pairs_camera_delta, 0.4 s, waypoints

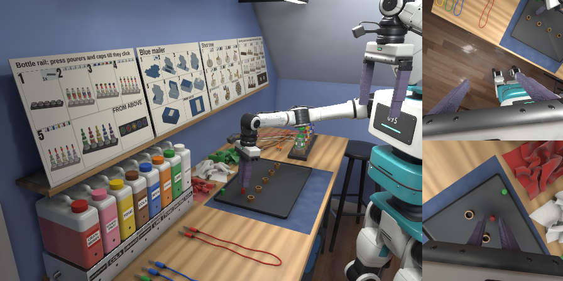R 132 172 1321, -8 95 31, -37 -32 87, 32. L 456 -93 876, 0 94 34, -12 -34 93, 128. Base. Camera 1548, 0 -94 -34

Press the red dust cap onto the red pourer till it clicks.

R: position x=+0 y=+5 z=+3 rotation rx=-0.2 ry=+0.0 rz=+0.2 | L: position x=+0 y=+0 z=+0 rotation rx=+0.0 ry=+0.0 rz=+0.0 | base forward=+0 left=+0 turn_left=+0.0
